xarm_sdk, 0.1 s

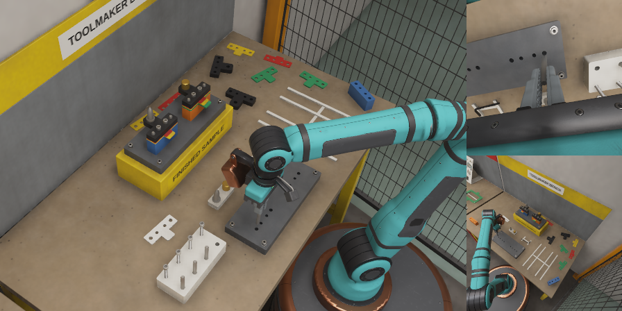R 359 218 126, 0 0 -100, 15 99 0, 9. Camera 147 1043 1292, 22 -62 -76, -91 -41 7
arm.set_servo_cartesian([358.6, 217.9, 126.1, 180.0, -0.1, 171.6])
arm.set_gripper_position(68)

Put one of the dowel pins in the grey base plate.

arm.set_servo_cartesian([358.7, 218.2, 122.5, 180.0, 0.0, 171.6])
arm.set_gripper_position(1)
